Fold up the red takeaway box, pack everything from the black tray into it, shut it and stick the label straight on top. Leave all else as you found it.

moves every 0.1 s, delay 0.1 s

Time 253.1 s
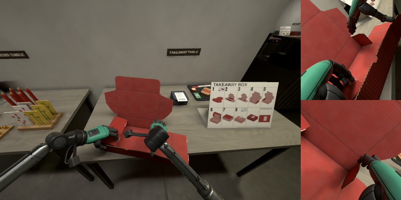C539 R505625326500600502515498599096t515463606i521630607m504631608r488631605l470623586e564608250 L450627322518597515425523438050t515487624i521422625m504421625r487424622l472425610e385582227 E495535

R500504499
R500504499
R500504499501500500500
R500504498502500500500
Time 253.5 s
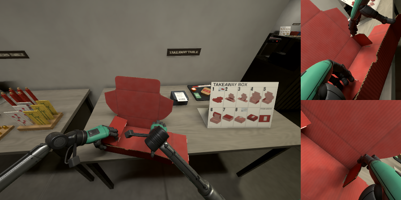C539 R506627326500600502515498599096t515463606i521630607m504631608r488631605l470623585e564608249 L450627322518597515425523438050t515487624i521422625m504421625r487424622l472425610e385582227 E495535

R499504498502500500500
R499503498502500500500
R499503497
R499504497502500499500m500499500
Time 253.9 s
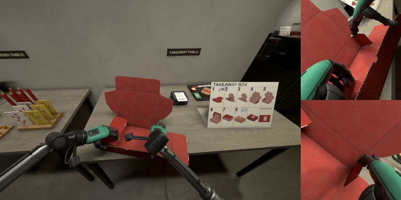C539 R505628325500600505515495599096t515463606i521630607m504632608r488631605l470624585e565608247 L450627323518597515425523438050t515487624i521422625m504421625r487424622l472425610e385582227 E495535

R500505497502500499500
R500504497502500500500m500497501
R500504498502500500500
R500505498502500500500
